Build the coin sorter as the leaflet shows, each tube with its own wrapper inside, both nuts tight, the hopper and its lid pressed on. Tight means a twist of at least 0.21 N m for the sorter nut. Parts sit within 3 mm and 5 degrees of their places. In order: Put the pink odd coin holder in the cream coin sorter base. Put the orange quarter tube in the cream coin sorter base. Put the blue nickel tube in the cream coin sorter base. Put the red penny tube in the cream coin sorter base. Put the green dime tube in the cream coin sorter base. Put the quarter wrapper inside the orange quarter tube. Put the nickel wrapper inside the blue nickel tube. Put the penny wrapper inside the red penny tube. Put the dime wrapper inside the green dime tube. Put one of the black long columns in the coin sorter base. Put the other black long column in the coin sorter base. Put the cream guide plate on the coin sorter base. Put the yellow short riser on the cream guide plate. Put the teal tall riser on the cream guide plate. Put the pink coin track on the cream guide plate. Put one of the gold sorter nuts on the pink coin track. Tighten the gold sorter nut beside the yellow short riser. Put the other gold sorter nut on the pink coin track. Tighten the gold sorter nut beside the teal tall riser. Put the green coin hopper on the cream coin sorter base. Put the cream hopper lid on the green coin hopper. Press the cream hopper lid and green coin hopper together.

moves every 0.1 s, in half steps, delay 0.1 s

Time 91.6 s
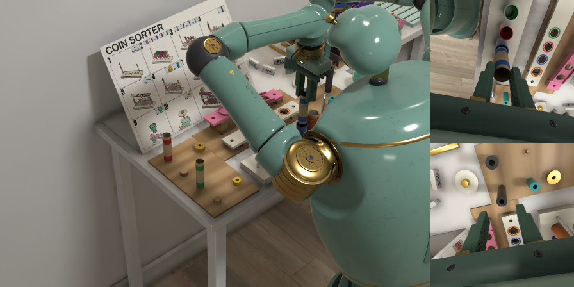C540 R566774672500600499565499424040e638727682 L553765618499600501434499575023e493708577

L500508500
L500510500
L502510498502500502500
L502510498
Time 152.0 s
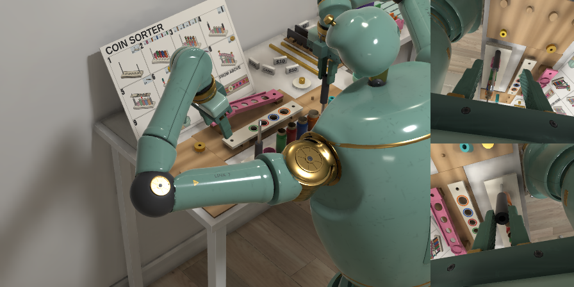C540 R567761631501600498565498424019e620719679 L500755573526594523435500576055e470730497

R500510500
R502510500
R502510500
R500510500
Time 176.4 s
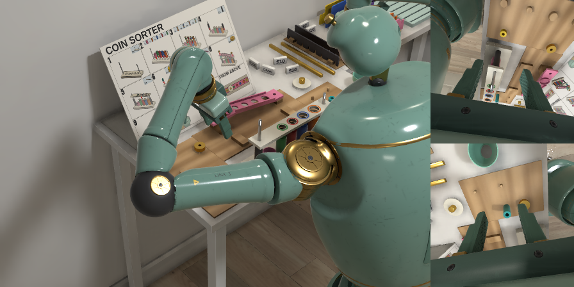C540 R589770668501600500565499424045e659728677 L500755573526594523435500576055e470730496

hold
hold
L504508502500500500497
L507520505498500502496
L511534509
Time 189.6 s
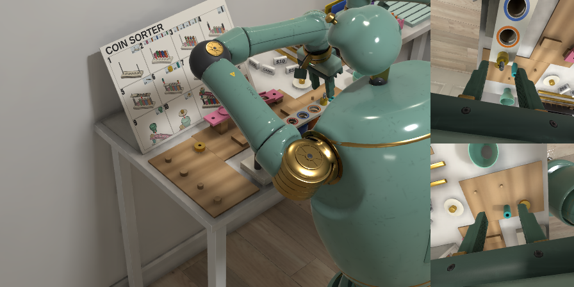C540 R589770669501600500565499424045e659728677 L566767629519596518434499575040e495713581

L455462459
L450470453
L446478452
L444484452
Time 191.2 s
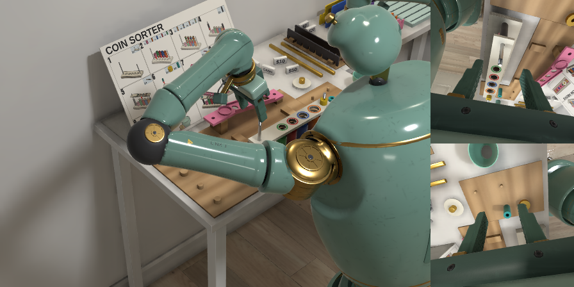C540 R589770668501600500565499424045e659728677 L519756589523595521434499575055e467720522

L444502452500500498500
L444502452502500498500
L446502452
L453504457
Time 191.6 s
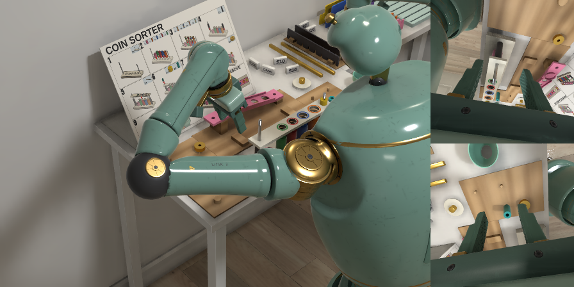C540 R589770668501600500565499424045e659728677 L507756578525594523434499575055e468727505

L467502472500500500500
L480500484
L491500491
hold
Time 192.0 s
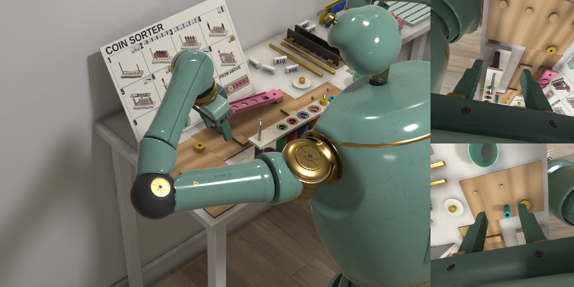C540 R589770668501600500565499424045e659728677 L500756573525594523434499575055e470731496

L500500500
hold
R500502498500500500493
R497506494
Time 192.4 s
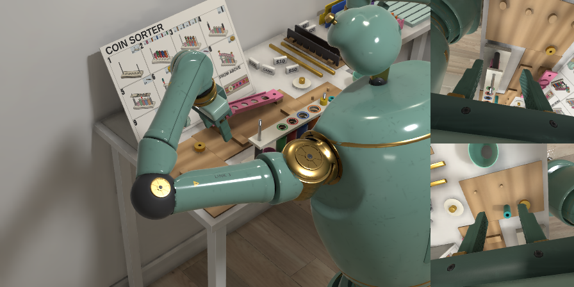C540 R589770668501600500565499424045e659728677 L500756573525594523434499575055e470731496

R491514491
R485526488
R480534482
R475536479
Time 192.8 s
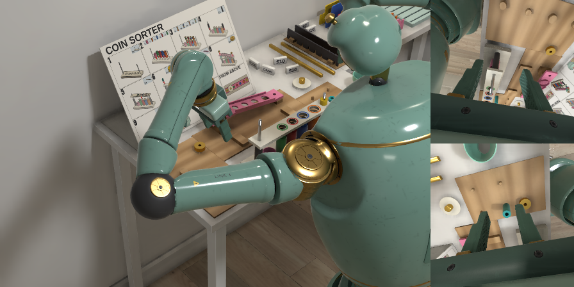C540 R586775666501600500565499424038e657729678 L500756573525594523434499575055e470731496

R475538477
R477540478498500502500
R480540480
R482540482
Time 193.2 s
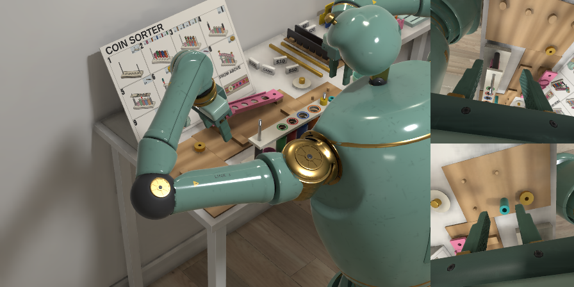C540 R581784662500600499565499424038e651733681 L500756573525594523434499575055e470731496

R484542486
R489546491
R495548494
R498546498
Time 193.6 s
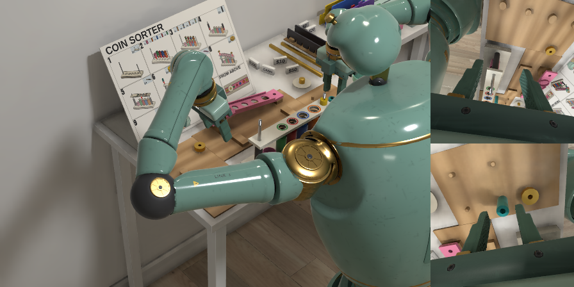C540 R578794659500600499565499424038e647738682 L500756573525594523434499575055e470731496

R500540498
R500530498
R500518498
hold
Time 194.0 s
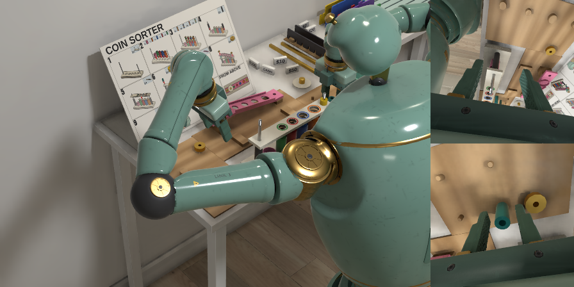C540 R578801659500600499565499424038e646742682 L500756573525594523434499575055e470731496

hold
hold
R500498500500500500497
hold
R500500500500500500497
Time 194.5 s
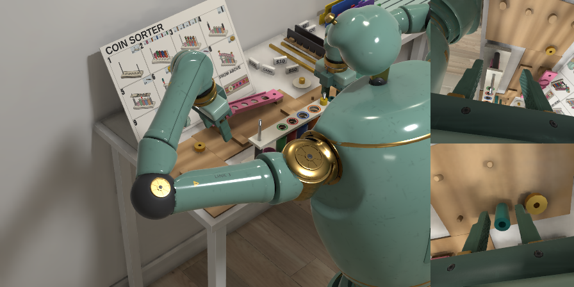C540 R577802659500600499565499424035e646743682 L500756573525594523434499575055e470731496

hold
R502498500500500500497
hold
R502498498500500500497
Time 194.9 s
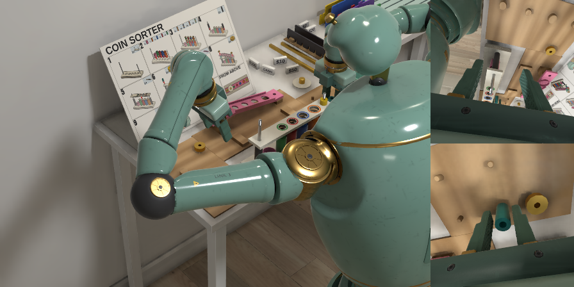C540 R577802659500600499565499424029e646743682 L500756573525594523434499575055e470731496

R500500498
R500500500500500500497
hold
R502498500500500500497
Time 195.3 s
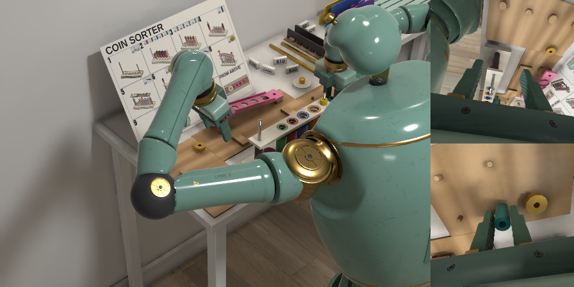C540 R577802659500600499565499424023e646743682 L500756573525594523434499575055e470731496

hold
R500500498500500500497
hold
hold
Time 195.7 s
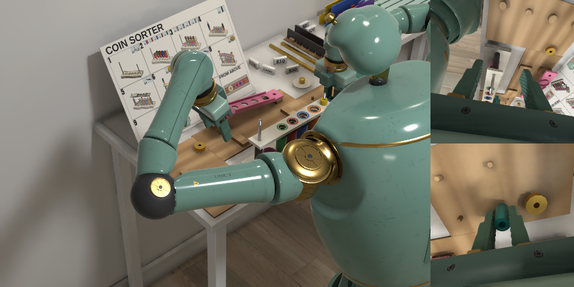C540 R578802659500600499565499424020e646743682 L500756573525594523434499575055e470731496

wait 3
R500488500
R500476500
R500456500e500472500
R500438500
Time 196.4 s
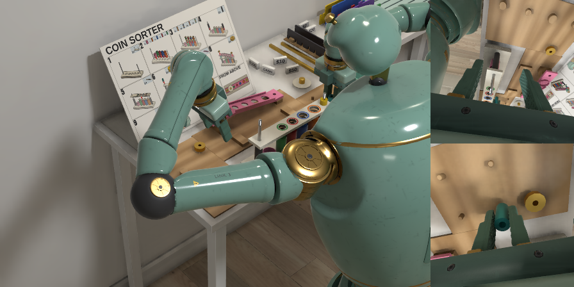C540 R577800659500600499565499424020e646742682 L500756573525594523434499575055e470731496

R500428498
R500426496
R495428491
R490432483
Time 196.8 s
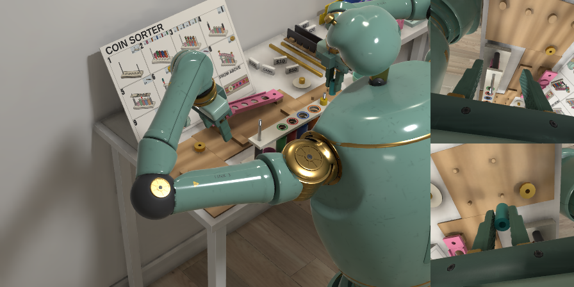C540 R577787659500600499565499424020e646734682 L500756573525594523434499575055e470731496

R483436474
R478440466500500500500
R476442463
R473444459
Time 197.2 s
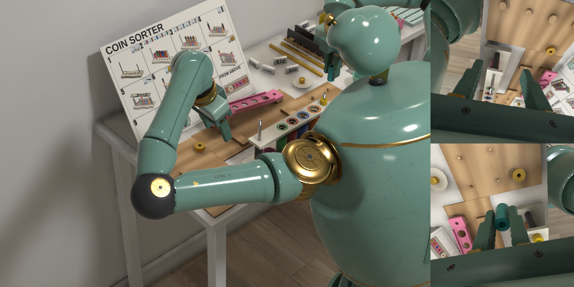C540 R574771653500600499565499424020e640726681 L500756573525594523434499575055e470731496

R469456455
R462468450
R456478447
R453484443
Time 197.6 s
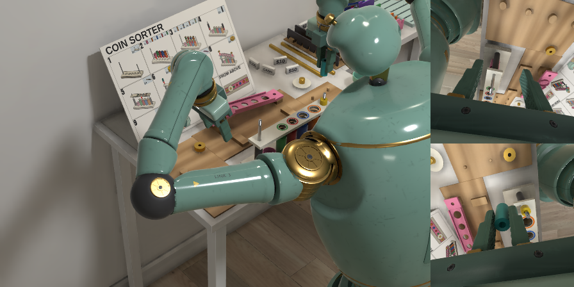C540 R566761644500600499565499424020e627720680 L500756573525594523434499575055e470731496

R455488443
R455488443
R455488443
R455486443
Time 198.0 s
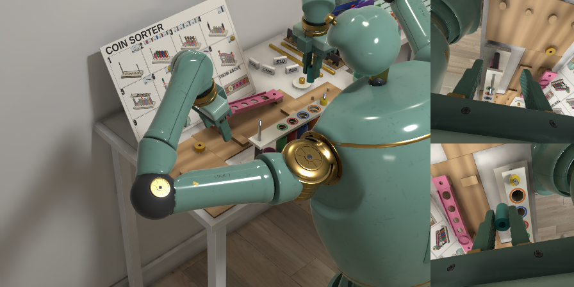C540 R556758631500600499565499424020e611717676 L500756573525594523434499575055e470731496

R455488443
R453488443
R453490441
R453492441
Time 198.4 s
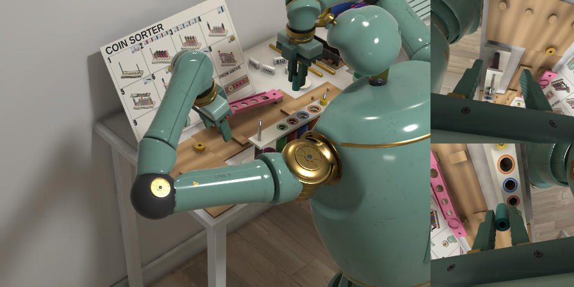C540 R546755619501600499565499424020e597714668 L500756573525594523434499575055e470731496

R453492443500500502500
R455492443
R455494443
R453498445
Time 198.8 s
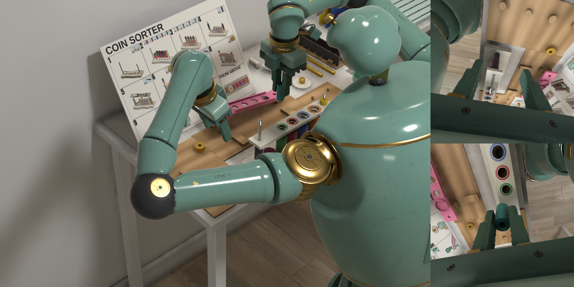C540 R535753606500600500565499424020e584712658 L500756573525594523434499575055e470731496

R456508451
R461516458
R473518473
R488516487
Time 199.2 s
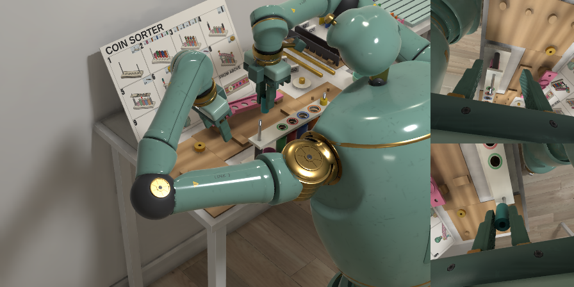C540 R527754596500600500565499424020e575712647 L500756573525594523434499575055e470731496

R498510496
hold
hold
hold
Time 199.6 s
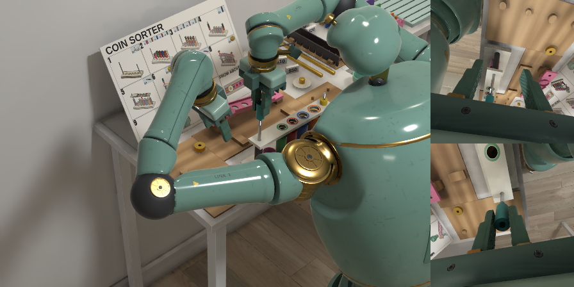C540 R524757593500600499565500424020e573713646 L500756573525594523434499575055e470731496

hold
R502502500500500500497
R500506500
R500506500
R500504500
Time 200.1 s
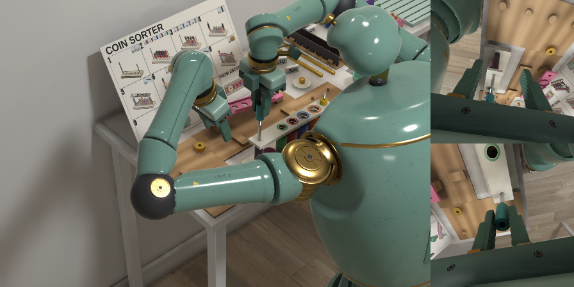C540 R524758593500600499565500424020e573714646 L500756573525594523434499575055e470731496

R502504500
R502506500
R500506500
R500506500
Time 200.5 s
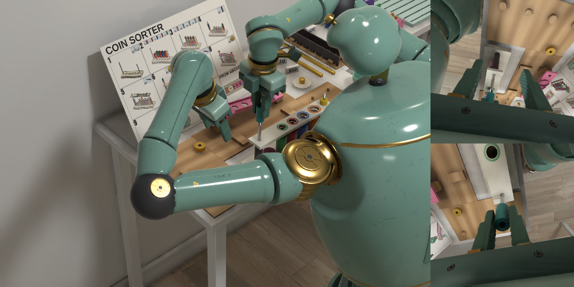C540 R524760594500600499565500424020e573715646 L500756573525594523434499575055e470731496

R502506498
R502508500
R500510500
R500510500
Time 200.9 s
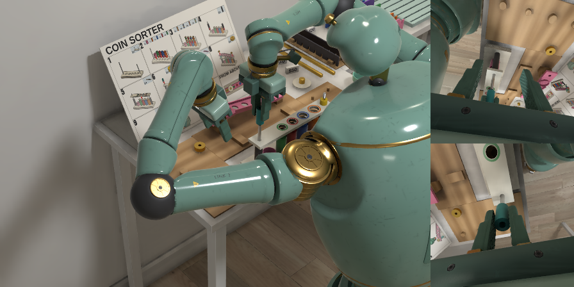C540 R524761593500600499565500424020e572716647 L500756573525594523434499575055e470731496

R502510498
R502510498
R502498500
hold
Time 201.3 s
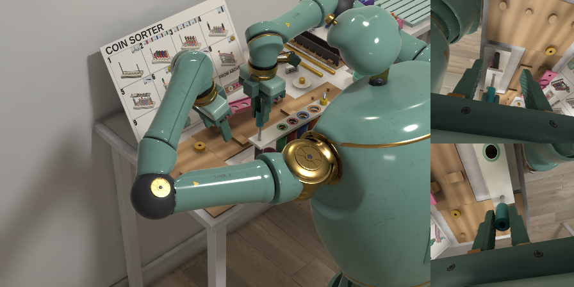C540 R524763593500600500565500424020e572717647 L500756573525594523434499575055e470731496

hold
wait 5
R502500500
R502502500
hold
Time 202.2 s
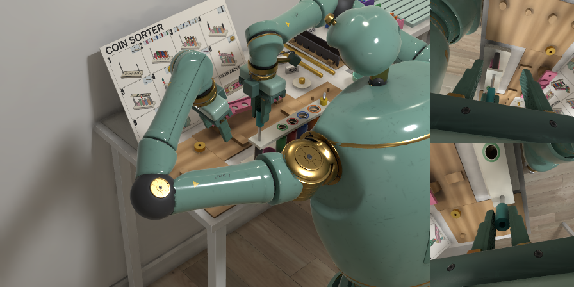C540 R524763594500600499565500424020e572717647 L500756573525594523434499575055e470731496

R502502500
R502504500
R502506500
R500506500
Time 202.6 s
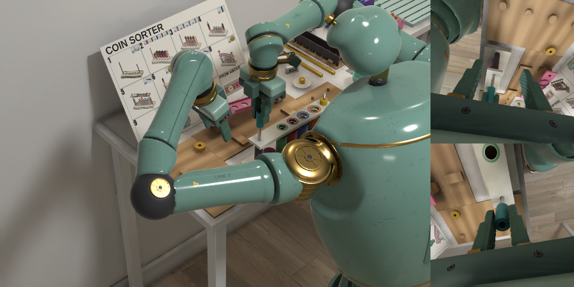C540 R524764594500600499565500424020e572717647 L500756573525594523434499575055e470731496

R500508500
R502510500
R502510500
R502510500
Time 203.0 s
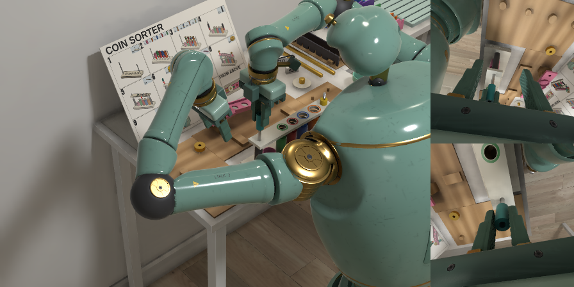C540 R524766594500600499565500424020e572719648 L500756573525594523434499575055e470731496

R500510500
R500510500
R502510500
R502512500
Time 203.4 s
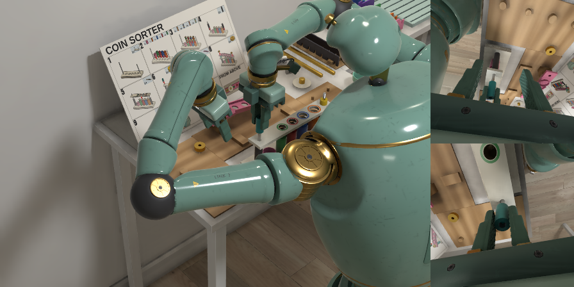C540 R524768594500600499565500424020e572720648 L500756573525594523434499575055e470731496

R500510500
R502510500
R502510500
R500510500
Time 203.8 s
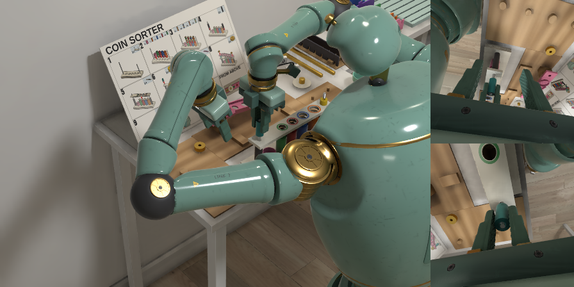C540 R524770594500600499565500424020e571722648 L500756573525594523434499575055e470731496

R500510500
R502510500
R502510500
R500508500
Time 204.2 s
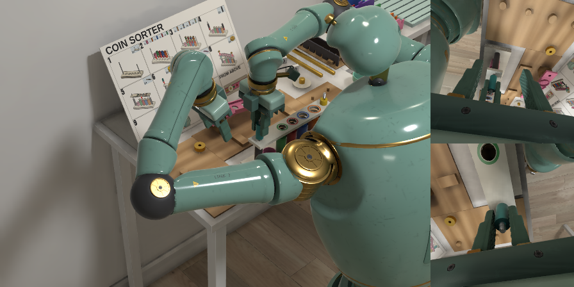C540 R524773594500600499565500424020e571723649 L500756573525594523434499575055e470731496

R500506500
R500506500
hold
R502504500
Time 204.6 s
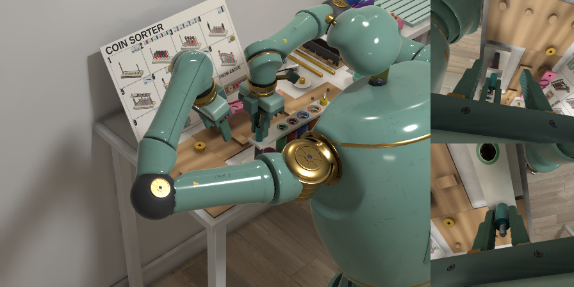C540 R524775594500600499565500424020e571724649 L500756573525594523434499575055e470731496

R502504500
R502498500
hold
R500500500
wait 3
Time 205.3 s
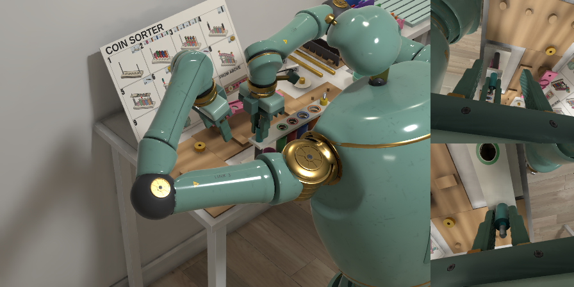C540 R524775594500600499565500424020e571725649 L500756573525594523434499575055e470731496

R502500500500500500521
hold
hold
R500498500
hold
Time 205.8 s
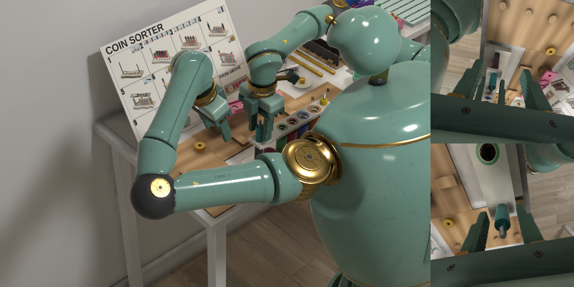C540 R524775594500600499565499424041e571725649 L500756573525594523434499575055e470731496

R502492500
R504482502
R507466505
R512450513
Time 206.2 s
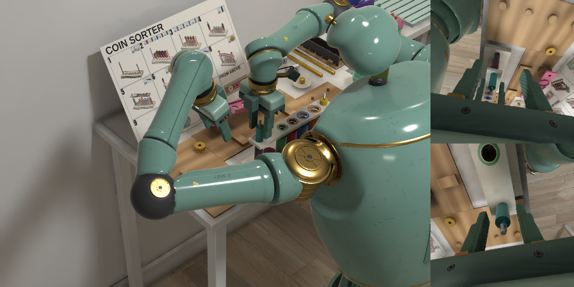C540 R524772594500600499565499424041e571724649 L500756573525594523434499575055e470731496

R517448528
R520458548500500500519
R519472562
R516484569
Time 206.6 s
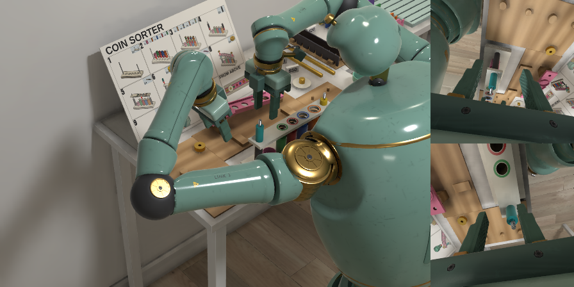C540 R528763602500600499565500424057e577717653 L500756573525594523434499575055e470731496

R504496570
R492508569
R484514570
R480518573
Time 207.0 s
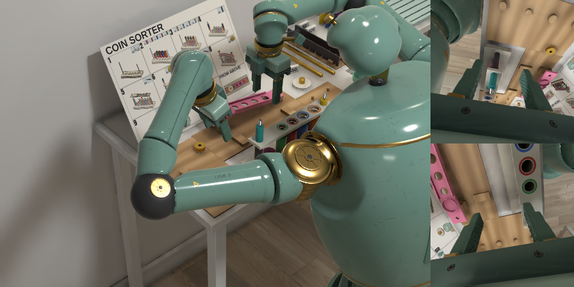C540 R528762615500600499565499424060e585716661 L500756573525594523434499575055e470731496

R480518573
R480518571
R478518571
R478518571
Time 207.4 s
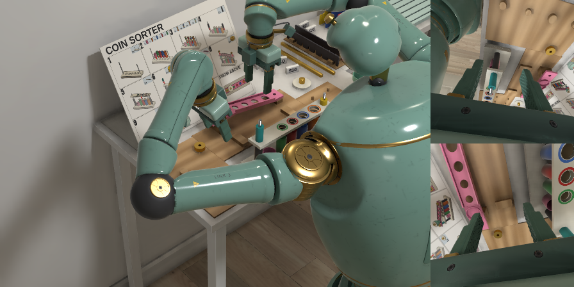C540 R524766632500600499565499424060e588719664 L500756573525594523434499575055e470731496

R479524565
R480534559
R481546548
R484558538
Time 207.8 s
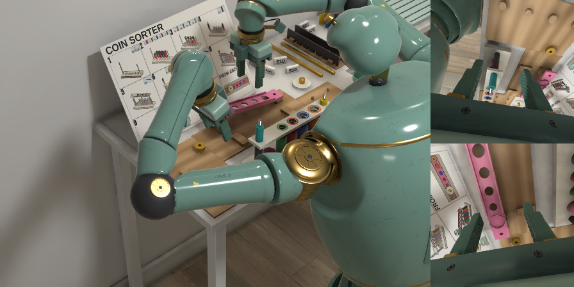C540 R519774648500600499565499424060e589722666 L500756573525594523434499575055e470731496

R489564525
R494566515
R499556506
R500538500
